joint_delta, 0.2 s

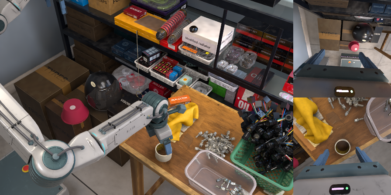R joints -5 62 86 58 -74 26, 462 -660 85, 15 -9 -98, -47 -88 1, 86. L joints 48 0 68 0 -116 0, 725 239 207, 0 0 -100, 0 -100 0, 110. Torso joints 757. Camera -96 -1052 977, 55 46 -70, 64 -77 -1

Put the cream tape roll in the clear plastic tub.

R516463464479507464497 L500500499500500500500
